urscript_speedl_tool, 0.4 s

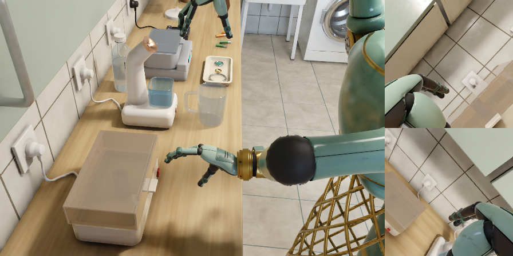R 35 309 725, 0 100 0, -99 0 10, 81, tips 13 -10 103, 18 89 104, 3 90 105. L -3 548 551, -71 70 7, 69 72 -8, 81, tips 13 10 103, 17 -87 105, 4 -89 105. Camera 1550, 1 62 79, 100 -2 0

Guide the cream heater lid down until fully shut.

speedl(in_tool([0.000, 0.000, 0.000, 0.00, 0.00, 0.00]), a=5) # right
rq_move(0) # right
set_thumb([0.000, 0.000, 0.000]) # right
set_index([0.000, 0.000, 0.000]) # right
set_middle([0.000, 0.000, 0.000]) # right
speedl(in_tool([-0.017, -0.028, -0.057, -0.05, 0.00, -0.02]), a=5) # left
rq_move(0) # left
set_thumb([0.000, 0.000, 0.000]) # left
set_index([0.000, 0.000, 0.000]) # left
set_middle([0.000, 0.000, 0.000]) # left
